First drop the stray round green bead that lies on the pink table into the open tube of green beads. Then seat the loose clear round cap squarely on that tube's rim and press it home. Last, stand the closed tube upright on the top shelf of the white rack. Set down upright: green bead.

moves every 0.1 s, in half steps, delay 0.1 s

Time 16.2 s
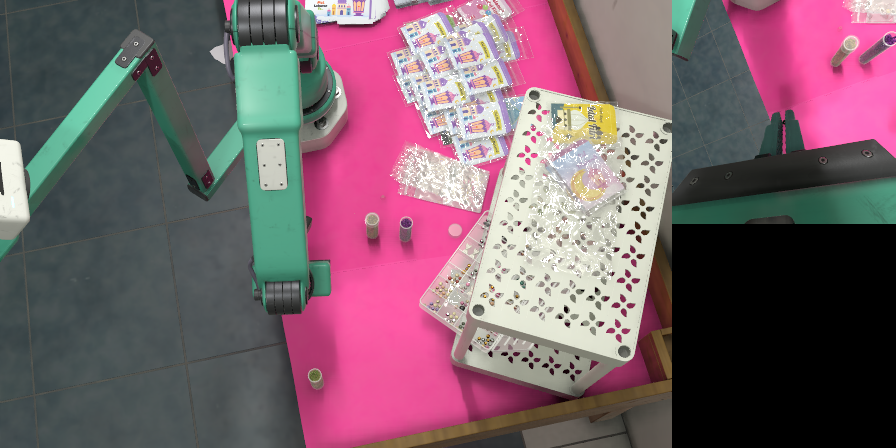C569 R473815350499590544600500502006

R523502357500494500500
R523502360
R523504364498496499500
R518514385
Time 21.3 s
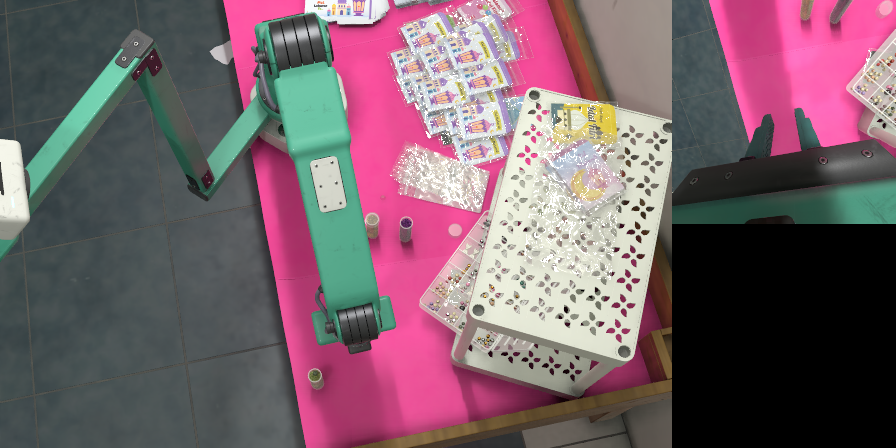C569 R496814334494597523597500524030

R607498629460454484500
R610498629462452481503
R611498630463448479500
R610506624467448477500
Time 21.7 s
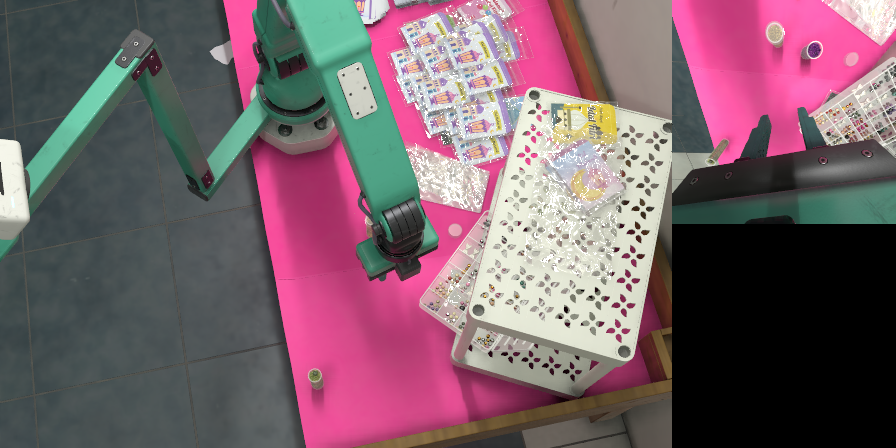C569 R513814354500600500589500546038

R607524615470450476500
R596550592476458478500
R577578561483470483500
R555594534489482488505
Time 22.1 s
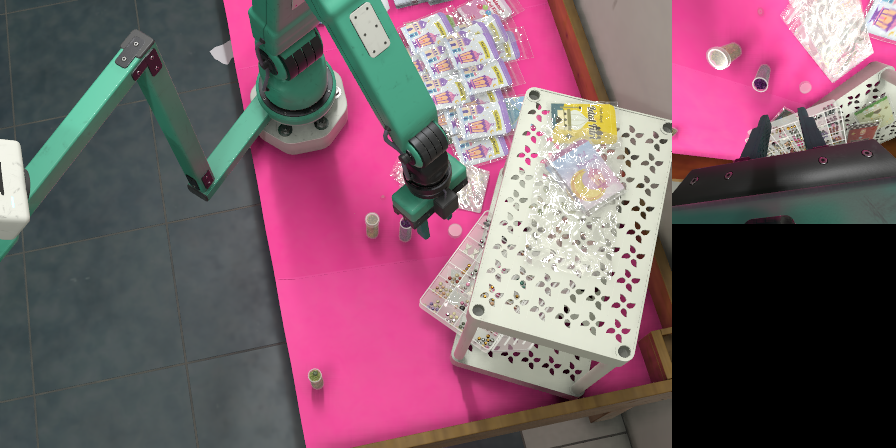C569 R529817372515598484573500568038

R537598514
R525582503496496495500
R514552500500498497497
hold
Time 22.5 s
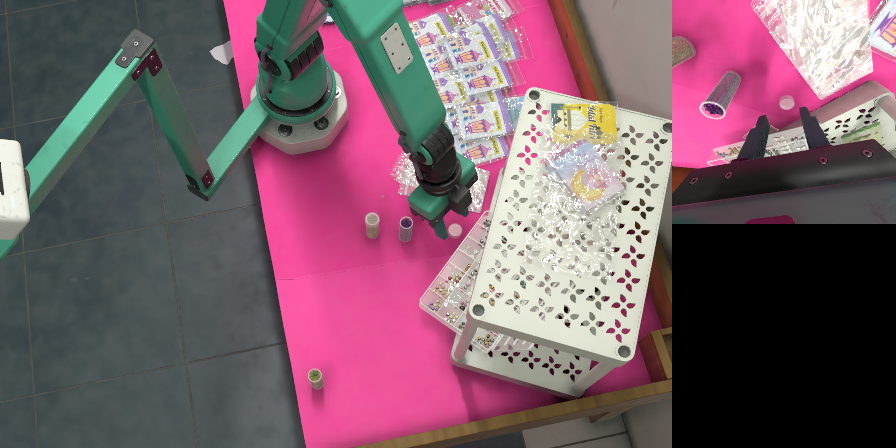C569 R536831376521596481567500574043

R503508500500500500500
hold
R500500500
hold
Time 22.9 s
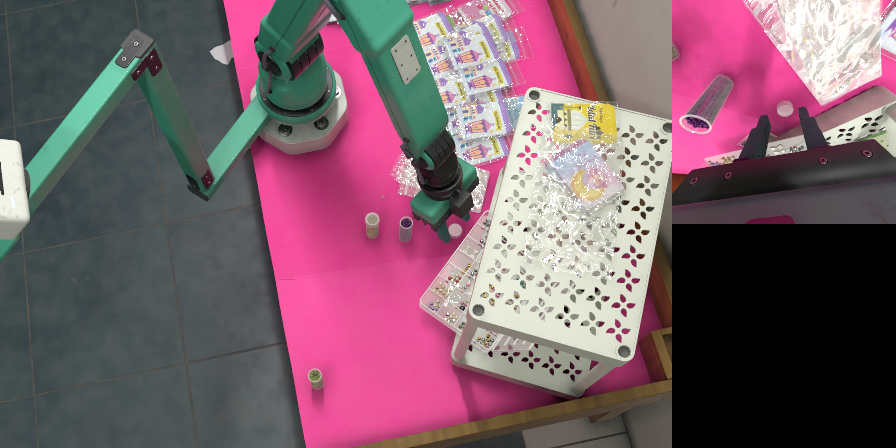C569 R537834376521596481567500574040

hold
R506510499500500500503
R510522497500498500496
R510528497
R507526497
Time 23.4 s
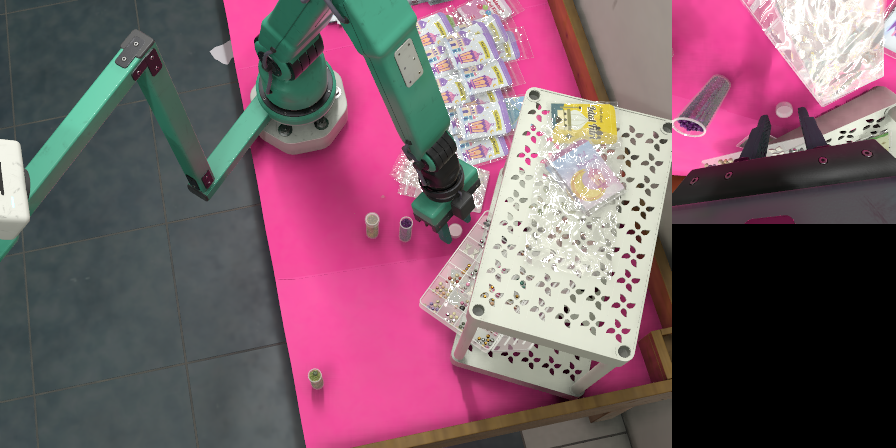C569 R538836375522596481567500574036

hold
hold
hold
R500500500500500500493
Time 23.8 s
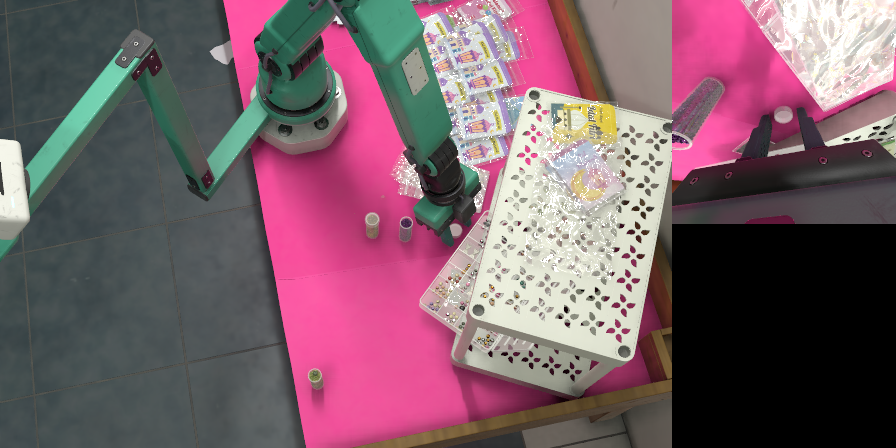C569 R539839375522596481566500575036

hold
hold
R500500500500500500493
hold
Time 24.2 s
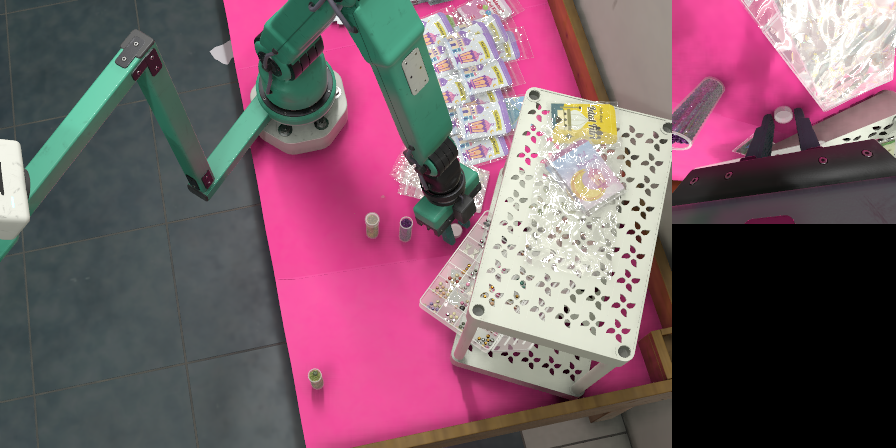C569 R539839375522596481566500575025

R500500500500500500493
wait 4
R500468500
R499434502
R495396504
R484378501500504500500
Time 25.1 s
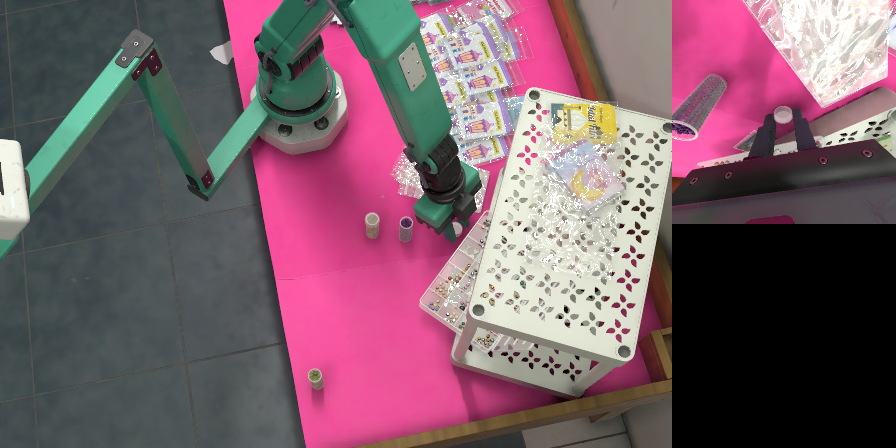C569 R538835375522596481566500575024

R458388473500516500500
R431414439500530500500
R407450403500542500500
R391478381500550500500
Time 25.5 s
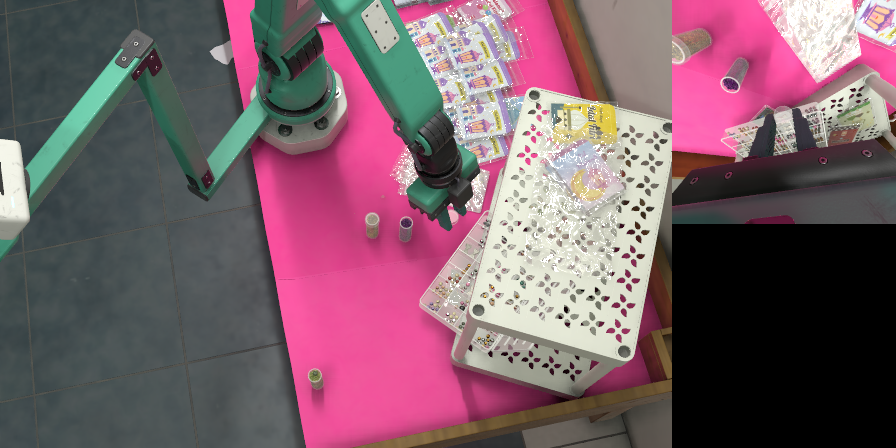C569 R534818372521596479571500570024

R381494367500552500500
R376502361500552500500
R372504358500550500500
R372506358500548500500
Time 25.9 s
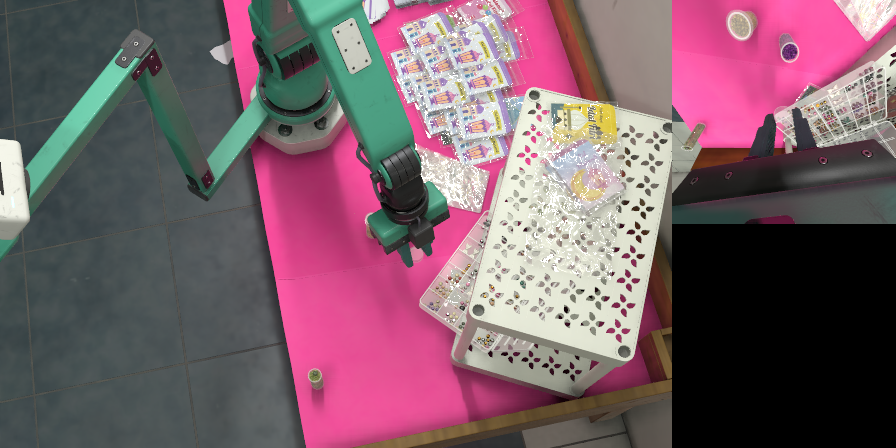C569 R518814354514596475587500549024

R371506360500544500500
R373506361500542500500
R373506364500538500500
R378508367500534500500
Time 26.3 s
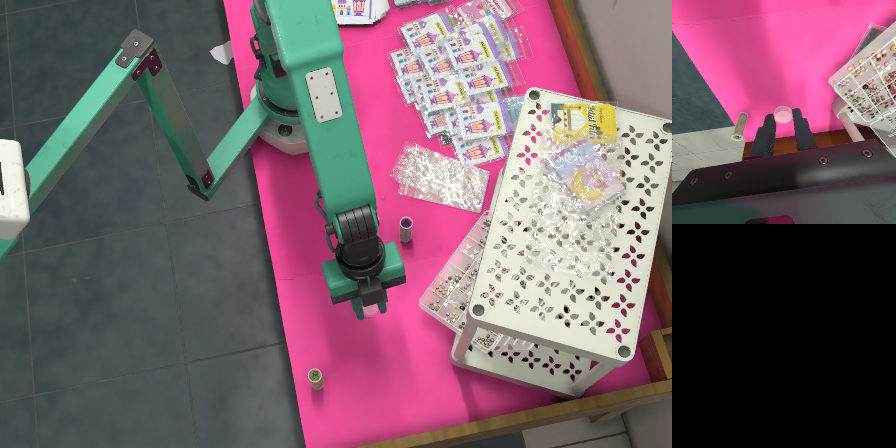C569 R499815332507596472597500526024

R398516388497528500500
R422526416497520500500
R451526451
R474518474
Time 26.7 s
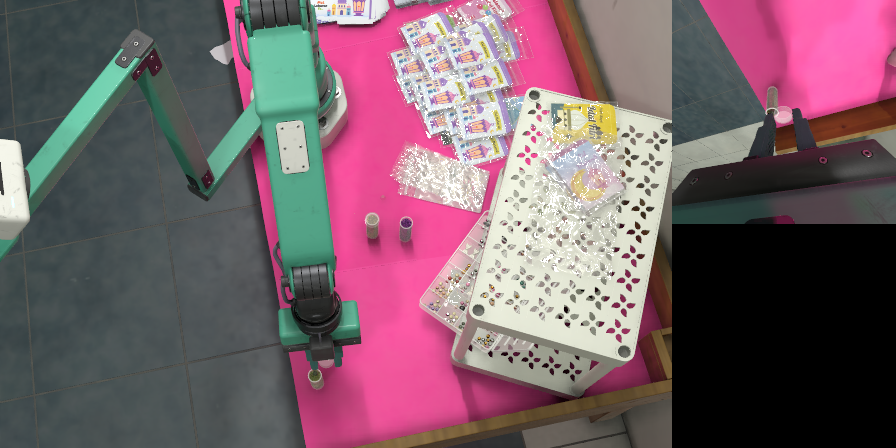C569 R483817314503596471600500509024

R488508489500502500500
hold
hold
hold
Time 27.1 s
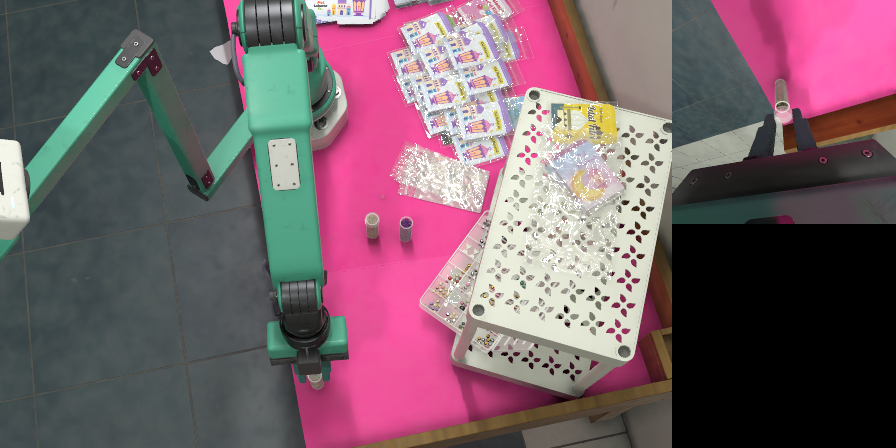C569 R479819311502596471600500507024

hold
hold
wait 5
R500506500
R500512500
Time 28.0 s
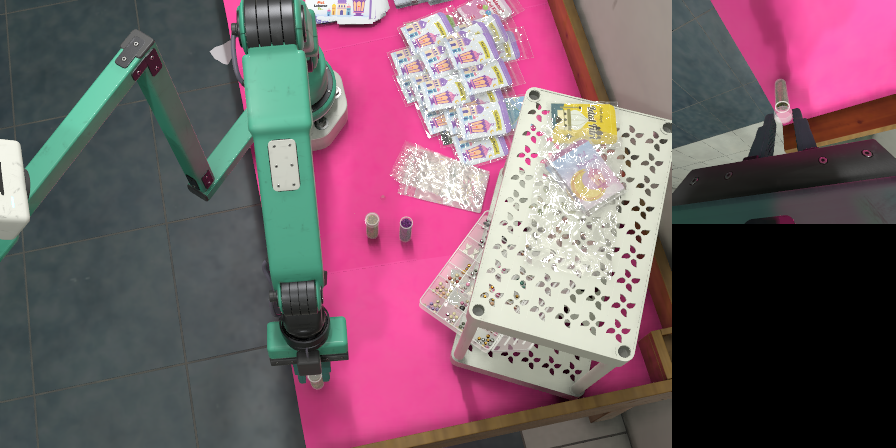C569 R479819311502596471600500507024

R500518500
R500518500
R499516502
R499516502
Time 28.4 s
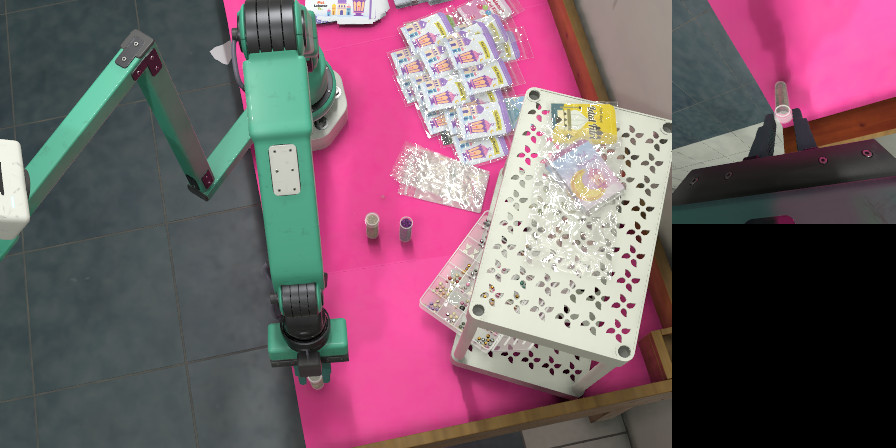C569 R479821311502596471600500507024

R500514500
R500514500
R500512500
R500510500
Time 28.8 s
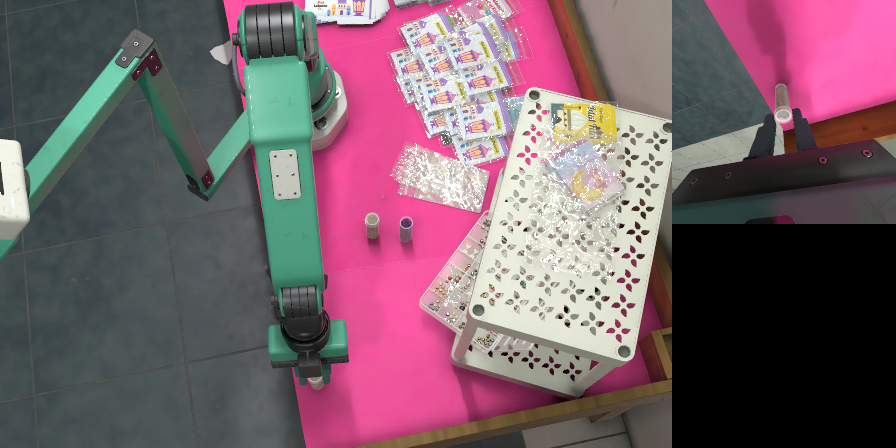C569 R479824311502596471600500507024

R500510500
hold
hold
hold
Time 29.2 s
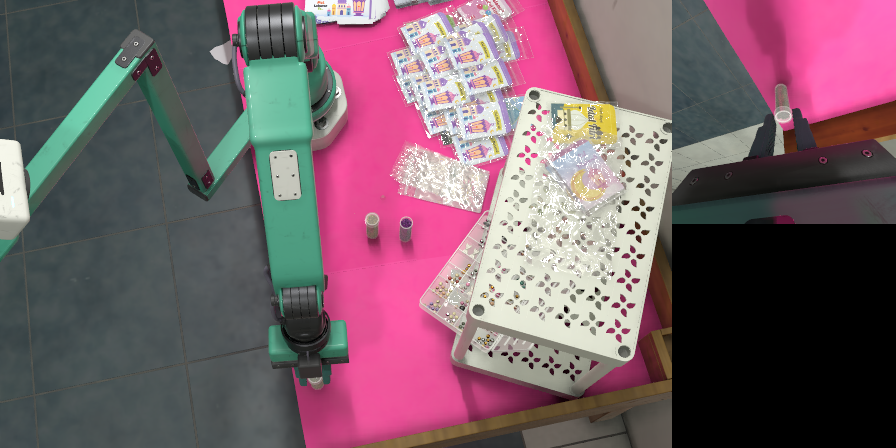C569 R479824311502596471600500507024

hold
hold
hold
hold
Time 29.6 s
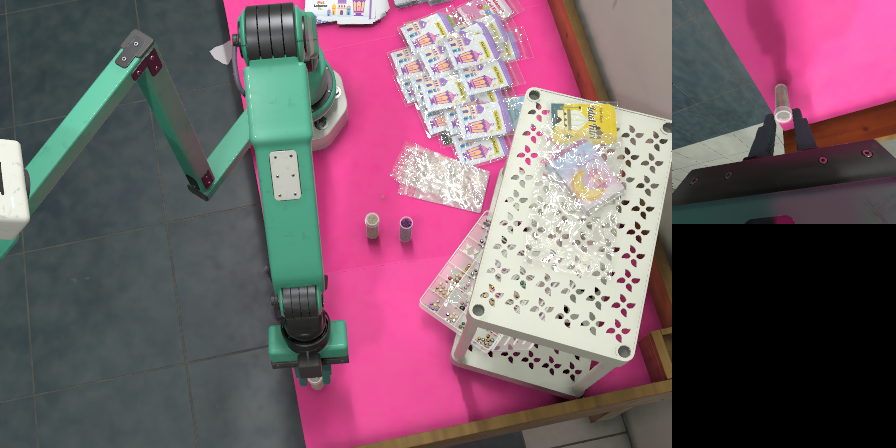C569 R479824311502596471600500507024

hold
hold
hold
hold
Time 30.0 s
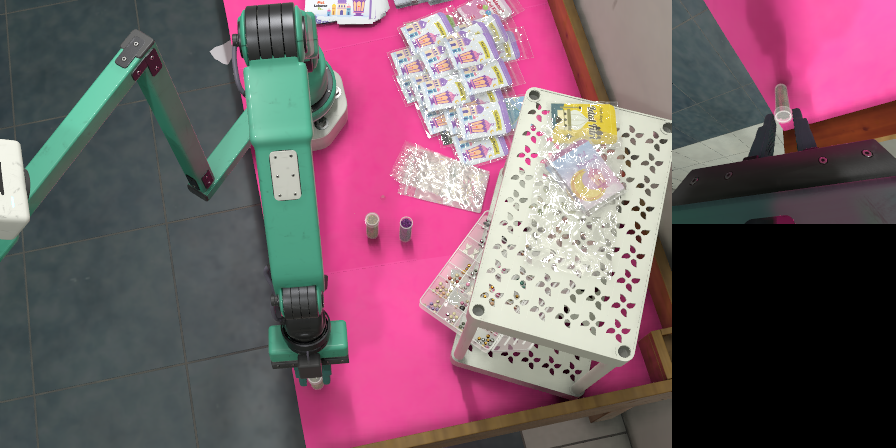C569 R479824311502596471600500507024

hold
hold
hold
hold
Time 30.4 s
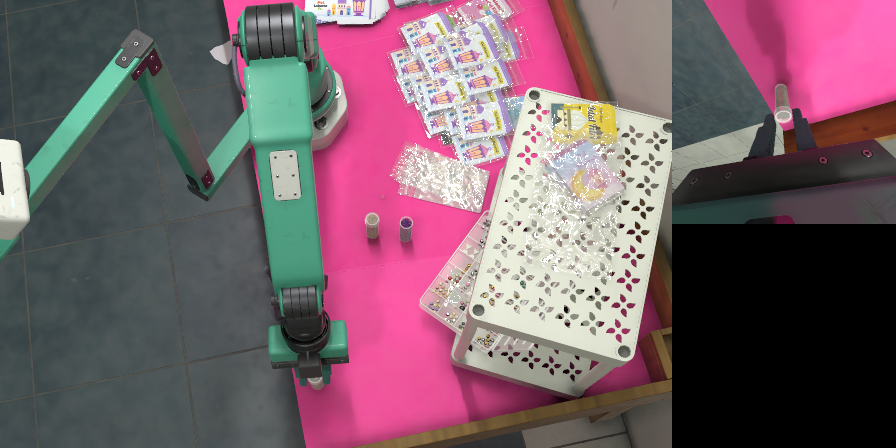C569 R479824311502596471600500507024

hold
hold
hold
hold
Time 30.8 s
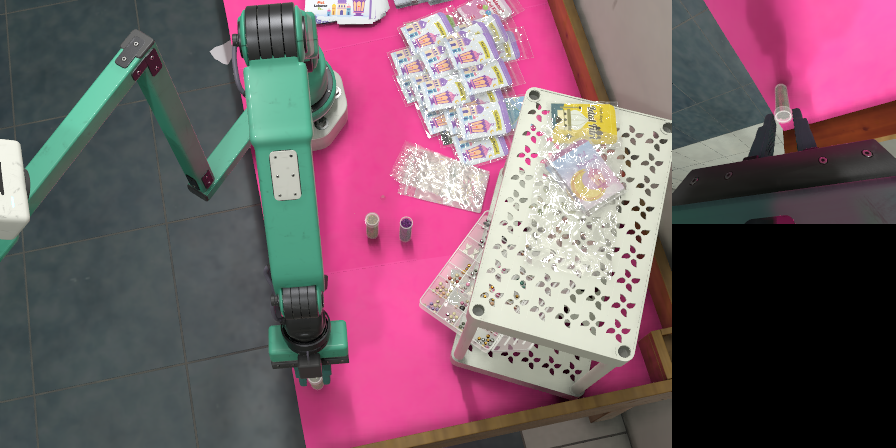C569 R479824311502596471600500507024

hold
hold
hold
hold
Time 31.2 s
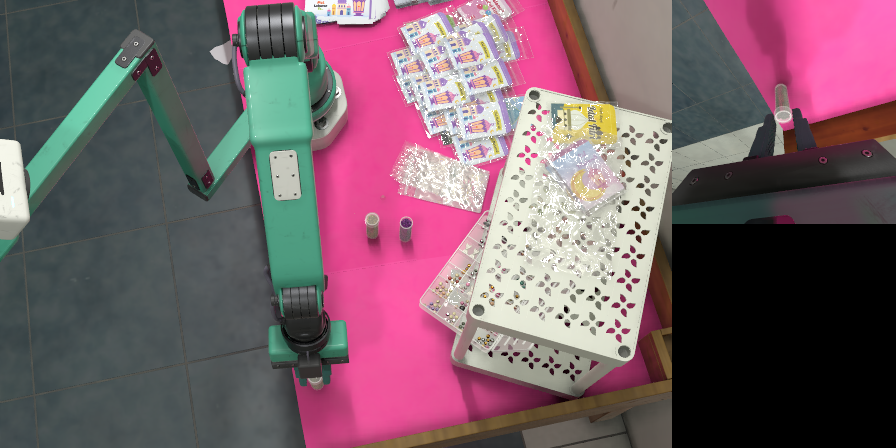C569 R479824311502596471600500507024

hold
hold
hold
hold
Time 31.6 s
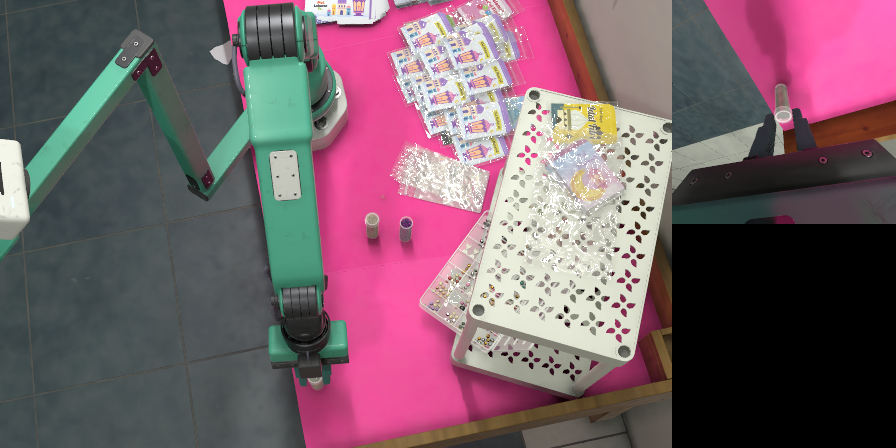C569 R479824311502596470600500507024

hold
hold
hold
hold
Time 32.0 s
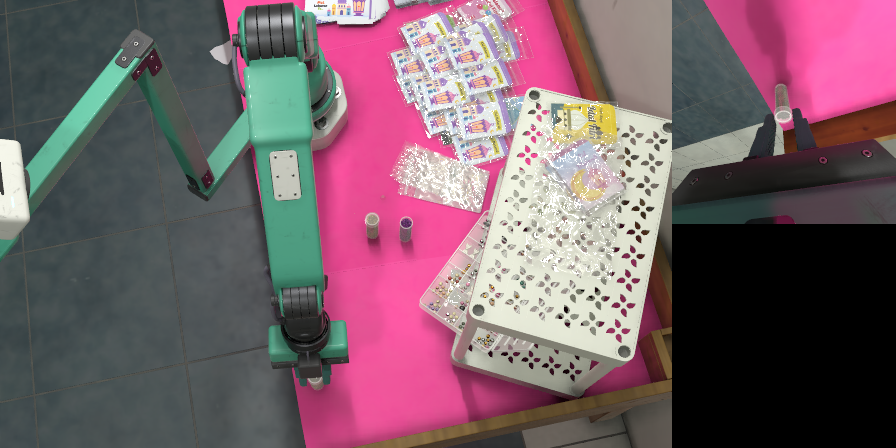C569 R479824311502596470600500507024

hold
hold
hold
hold
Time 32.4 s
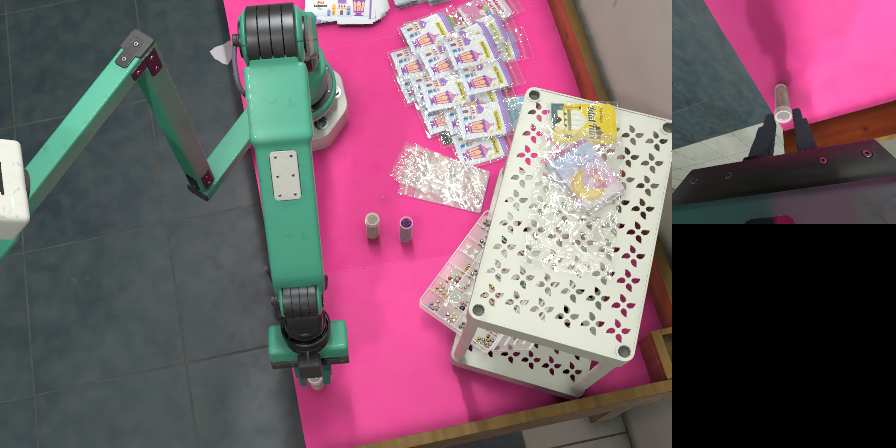C569 R479824311502596470600500507024

hold
hold
hold
R500500503
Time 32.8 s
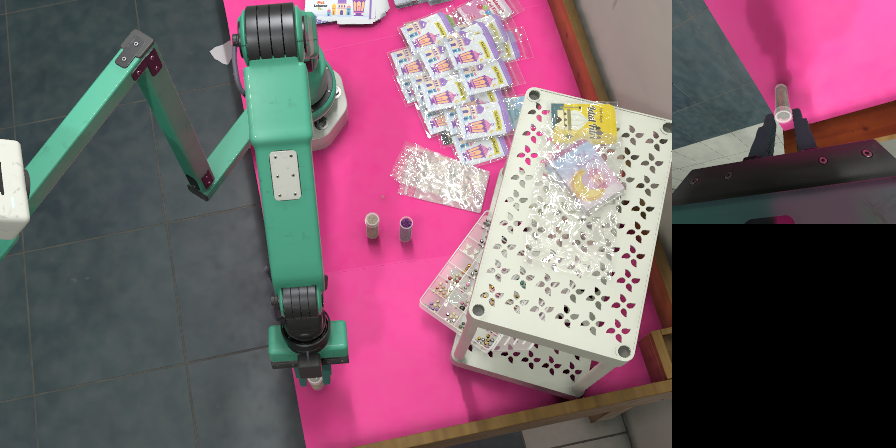C569 R479824311502596470600500507024

R500492503
R499482502
R500472500
R500476500
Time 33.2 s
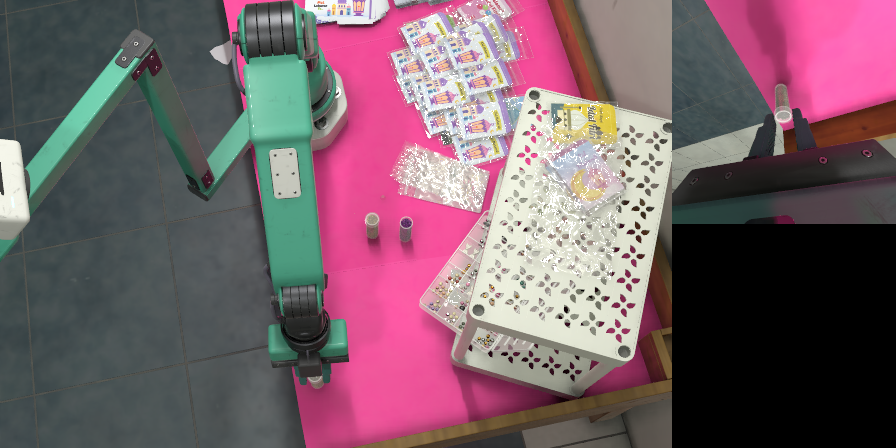C569 R479822311502596471600500507024

R500484500
hold
hold
hold
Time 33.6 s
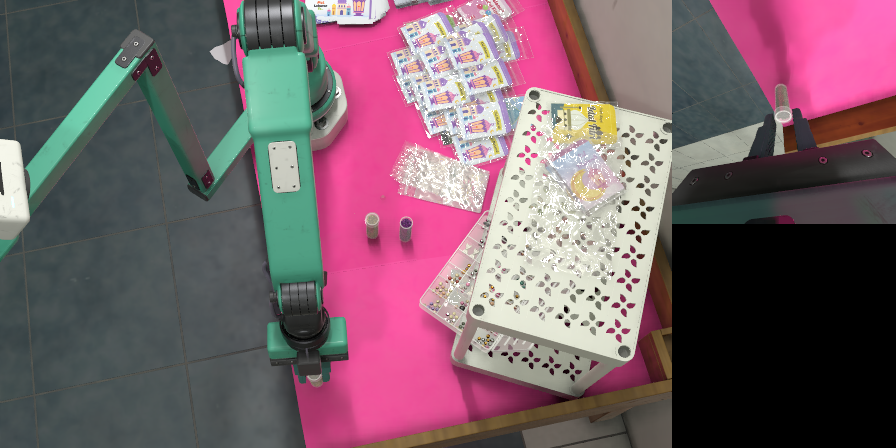C569 R479820311502596471600500507024

hold
hold
hold
hold
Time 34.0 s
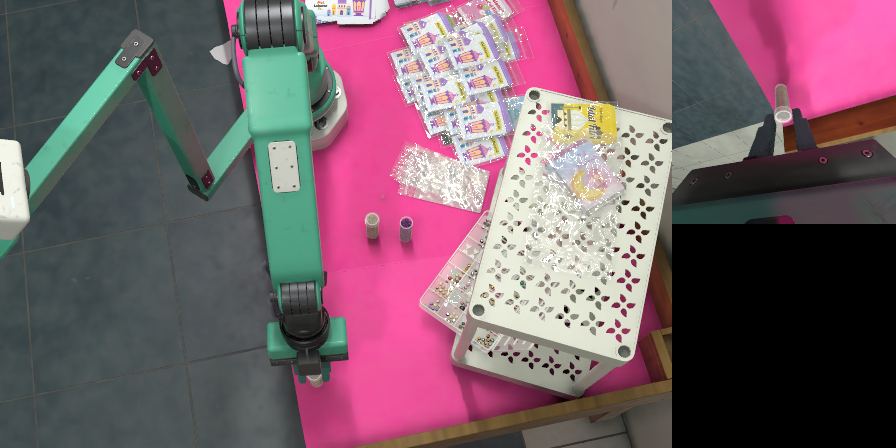C569 R479820311502596471600500507024

hold
hold
hold
hold
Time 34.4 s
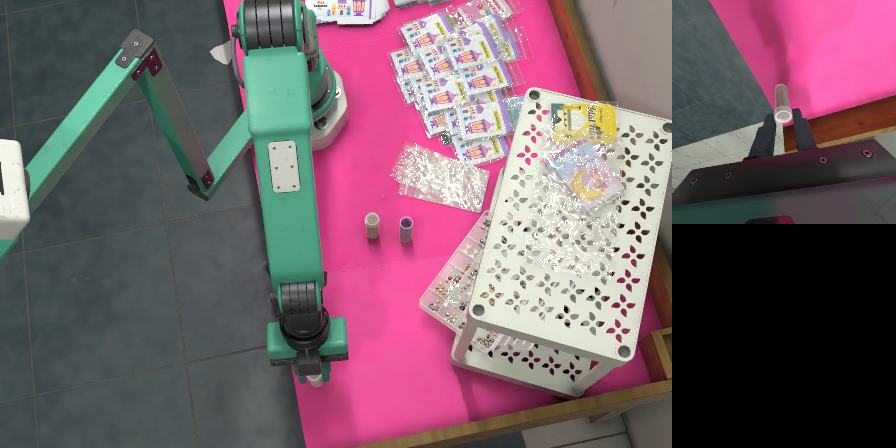C569 R479820311502596471600500507024

hold
hold
hold
hold
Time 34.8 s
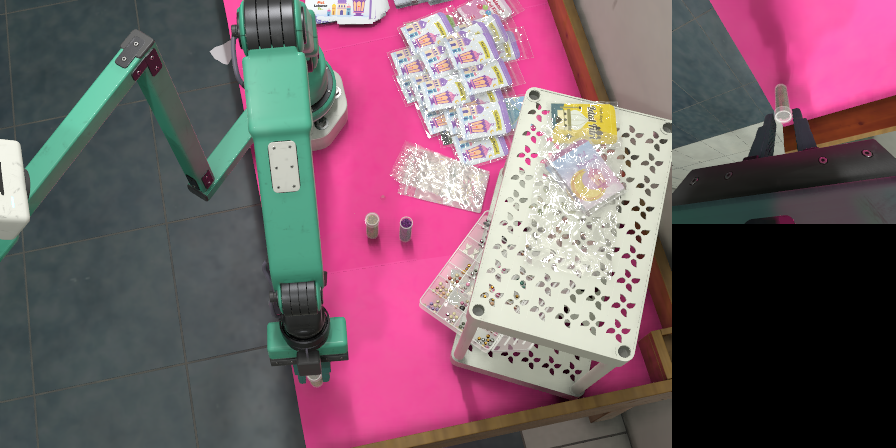C569 R479820311502596471600500507024

hold
hold
hold
hold
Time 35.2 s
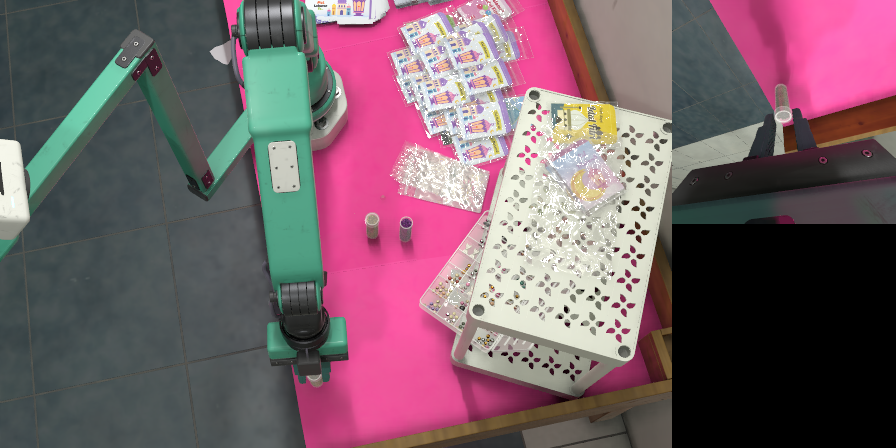C569 R479820311502596471600500507024

hold
hold
hold
hold
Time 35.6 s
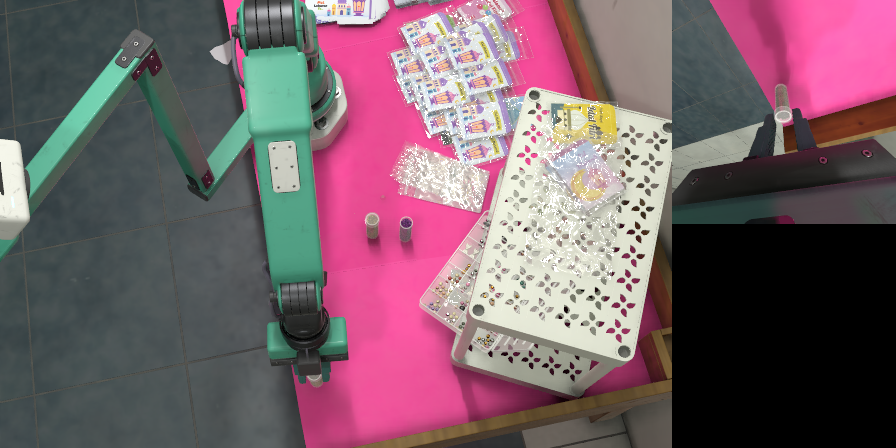C569 R479820311502596471600500507024

hold
hold
hold
hold
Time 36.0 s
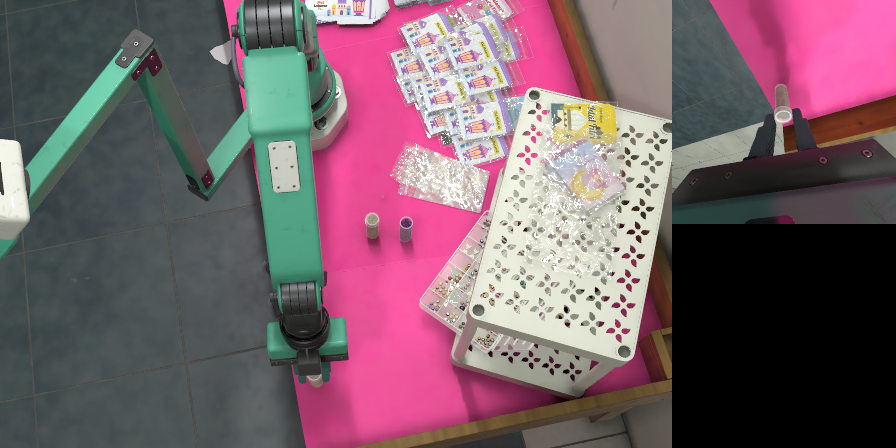C569 R479820311502596471600500507024

hold
hold
hold
hold
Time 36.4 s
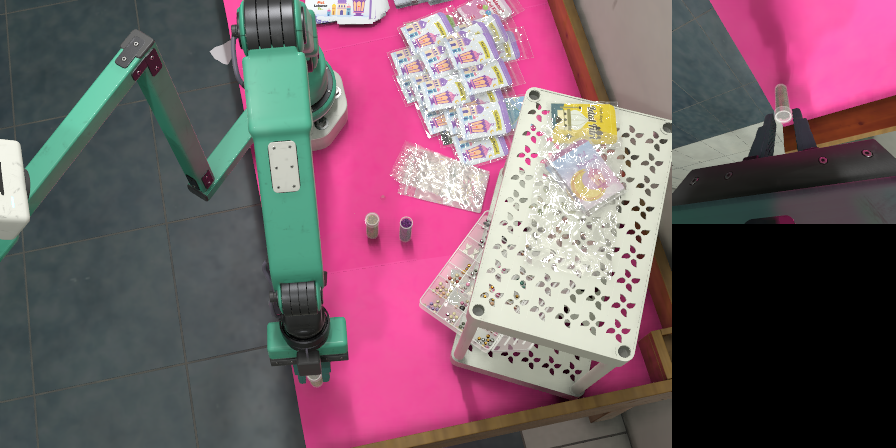C569 R479820311502596471600500507024

hold
hold
hold
hold
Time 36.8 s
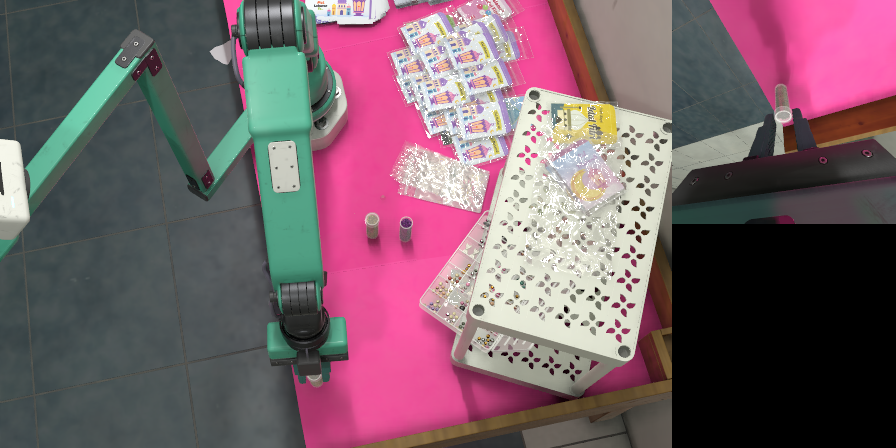C569 R479820311502596471600500507024

hold
hold
hold
hold
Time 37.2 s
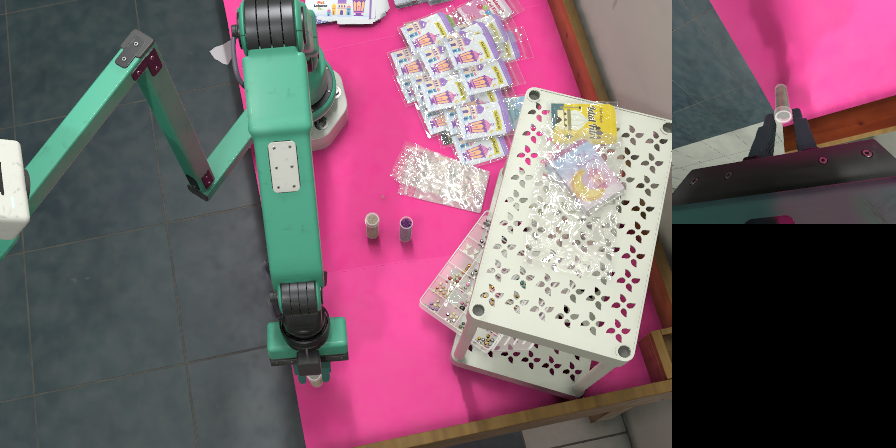C569 R479820311502596471600500507024

hold
hold
hold
hold
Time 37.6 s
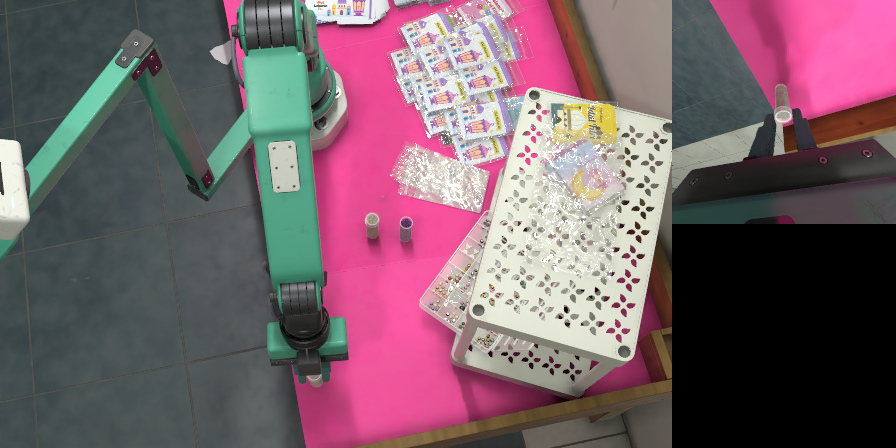C569 R479820311502596471600500507024

hold
hold
hold
hold
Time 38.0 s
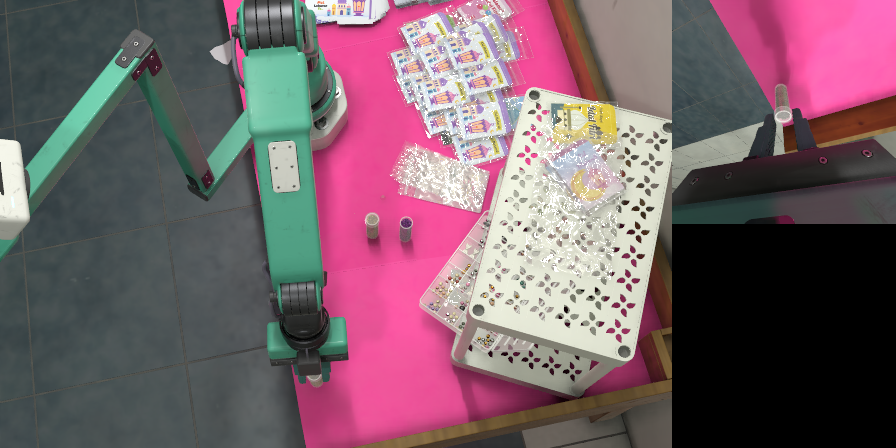C569 R479820311502596471600500507024

hold
R500494500
R500466500
R504432501
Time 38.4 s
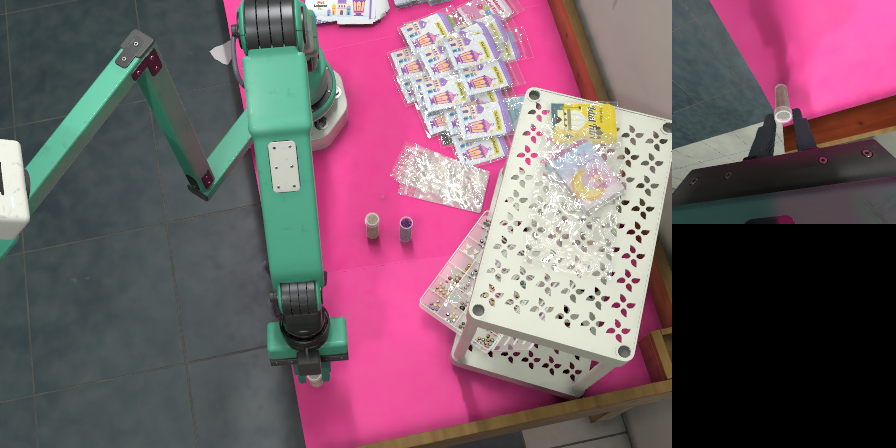C569 R479819311502596471600500507024

R518398503500496500500
R533376506500492500500
R551364511500488500500
R564356516500484500500
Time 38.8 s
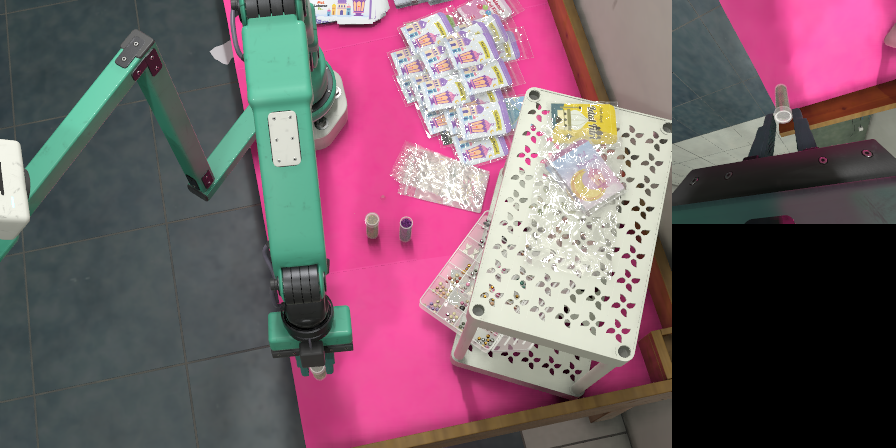C569 R482804311503596471600500509024

R577354520500482500500
R581352520500482500500
R584352520500480500500
R585352521500480500500
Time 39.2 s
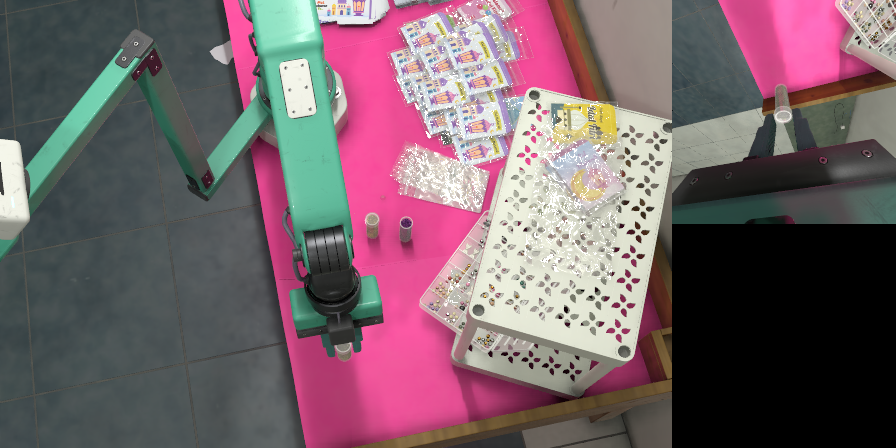C569 R495778315506596471598500520024

R587354522500480500500
R589356523500480500500
R598362525500478500500
R608372527500474500500
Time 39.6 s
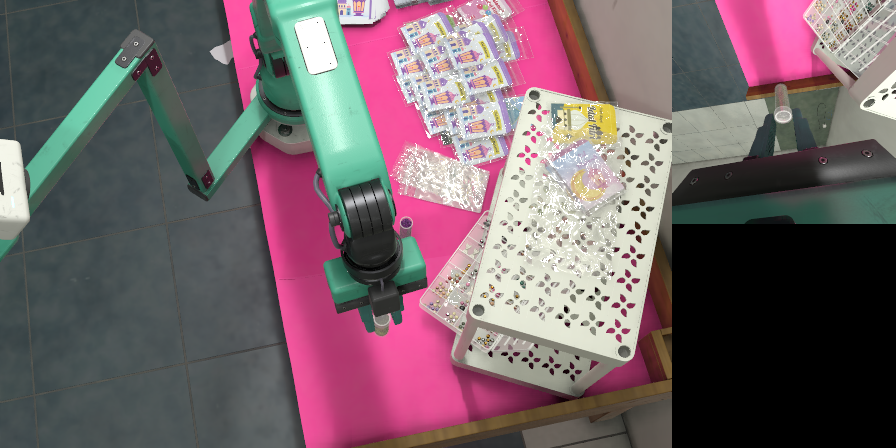C569 R507758317508596472596500529024

R626396533500470500500
R641422536500468500500
R655454541500466500500
R656482539500466500500
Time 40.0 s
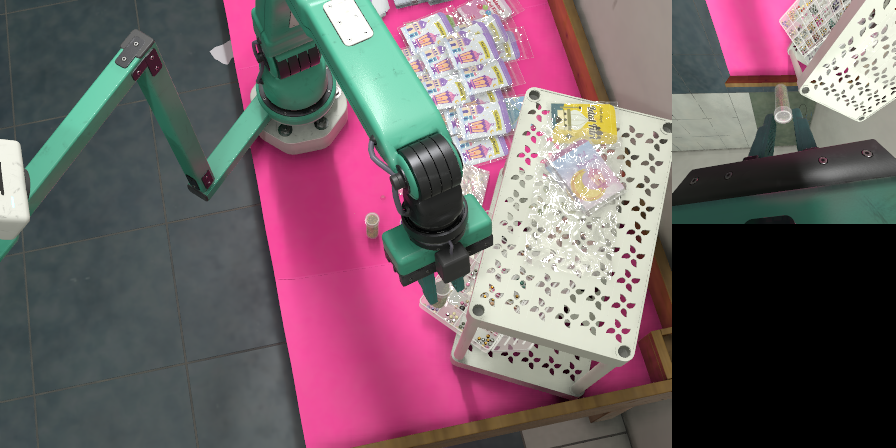C569 R529740323513596474589500546024

R632510535500472500500
R598528525500480500500
R557528516
hold
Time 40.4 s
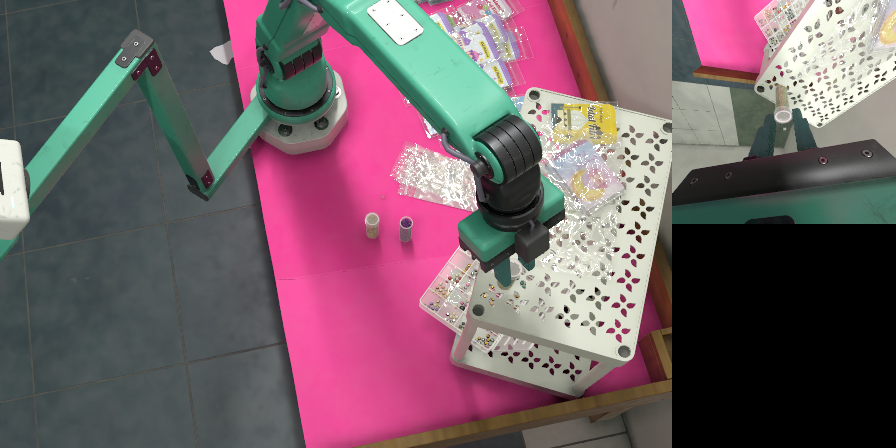C569 R546742327516596476582500557024

hold
hold
hold
hold
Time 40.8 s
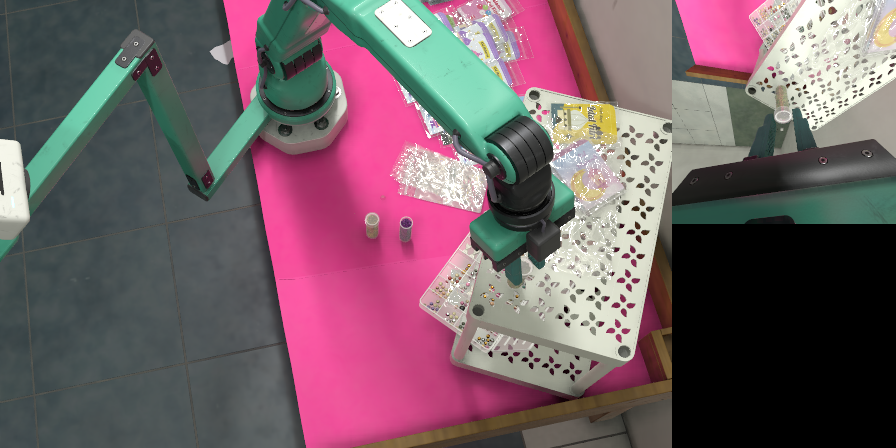C569 R548744328517596477582500558024

hold
hold
hold
hold
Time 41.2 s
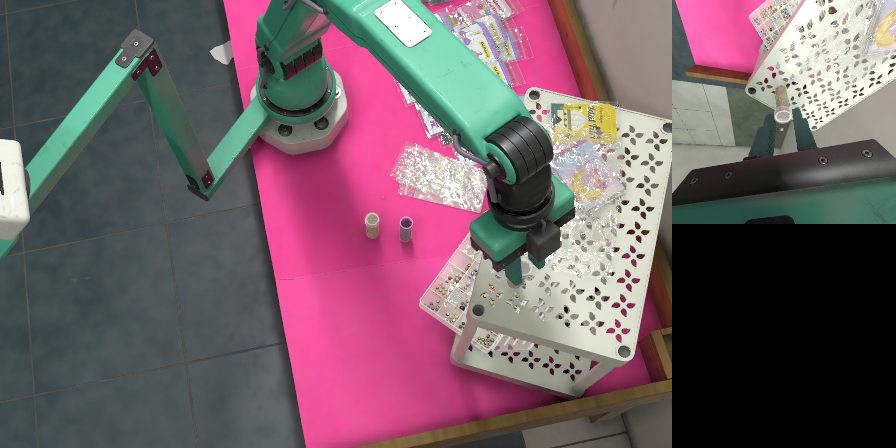C569 R548744328517596477582500558024

hold
hold
hold
hold
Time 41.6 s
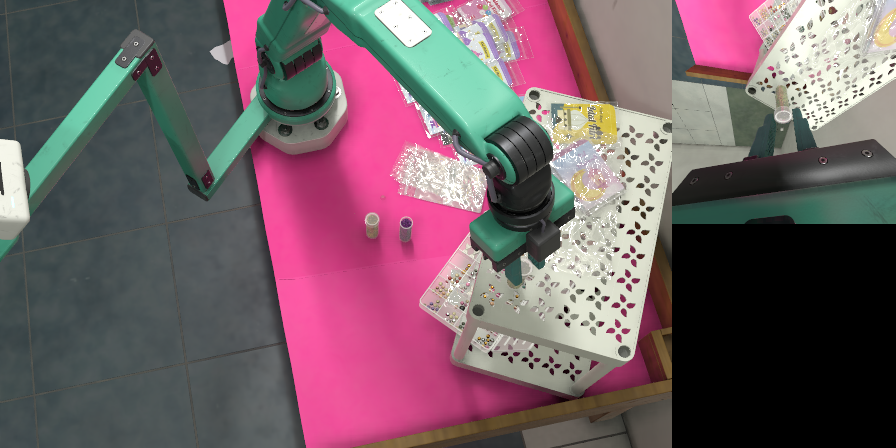C569 R548744328517596476582500558024

hold
hold
hold
hold
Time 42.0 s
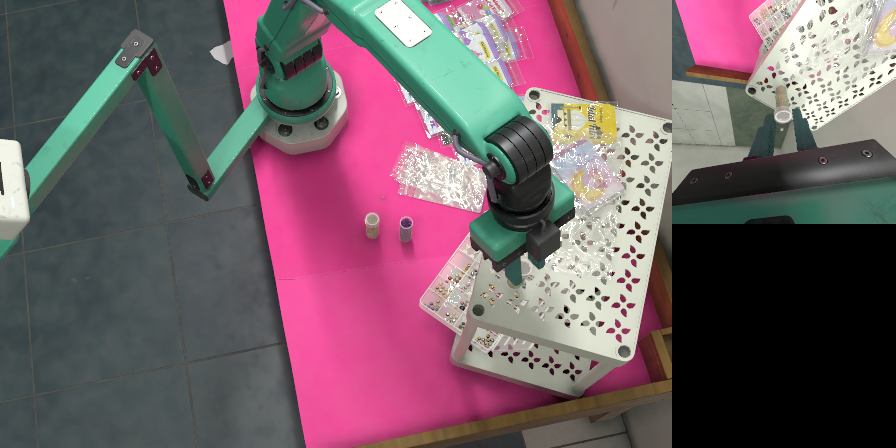C569 R548744328517596476582500558024

hold
hold
hold
hold
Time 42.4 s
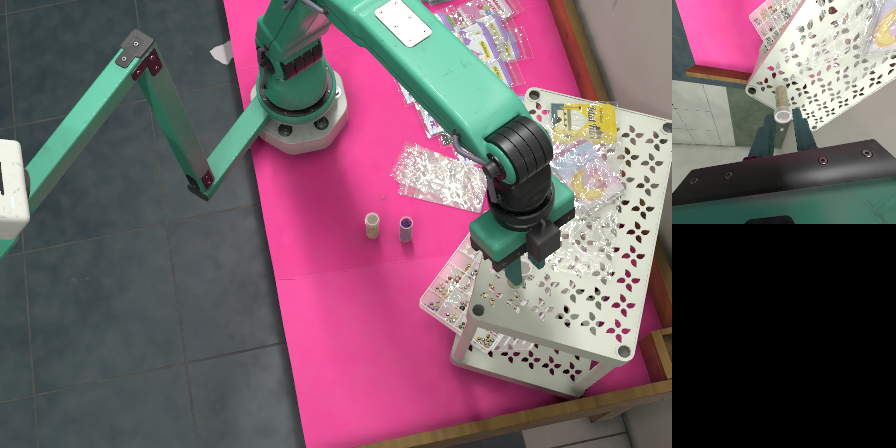C569 R548744328517596476582500558024

hold
hold
hold
hold
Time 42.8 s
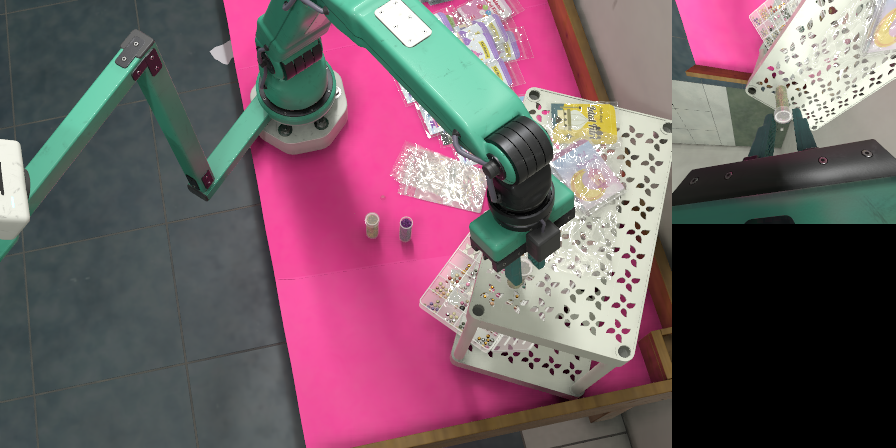C569 R548744328517596476582500558024

hold
hold
hold
hold
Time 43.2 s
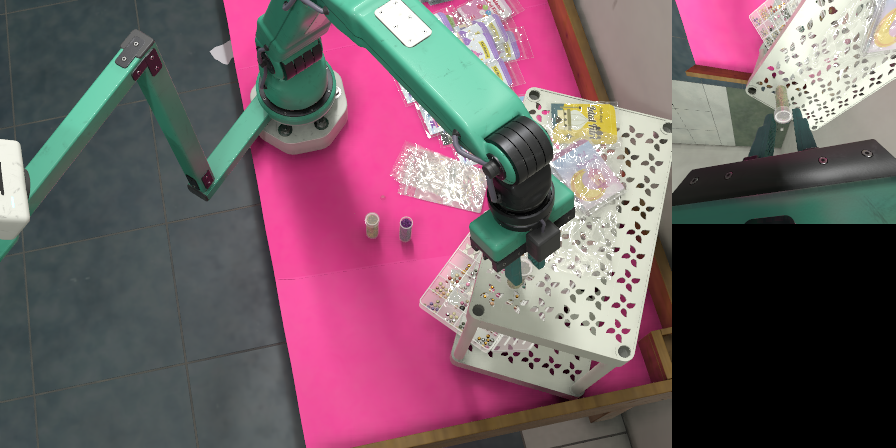C569 R548744328517596476582500558024

hold
hold
hold
hold
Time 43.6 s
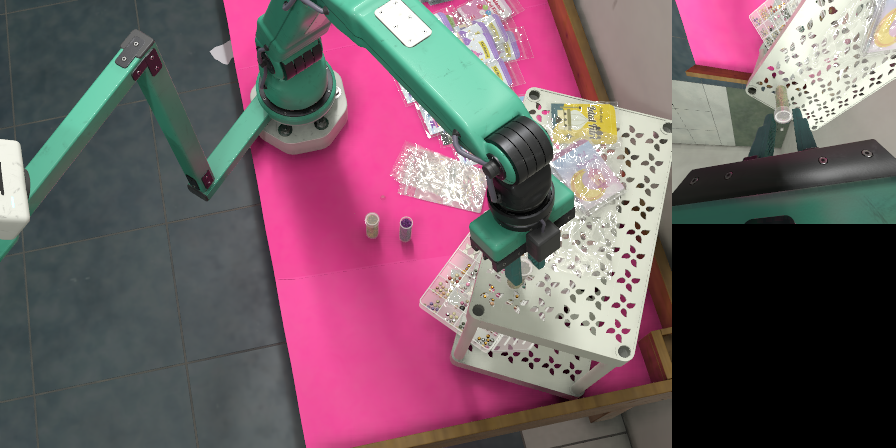C569 R548744328517596476582500558024

hold
hold
hold
hold
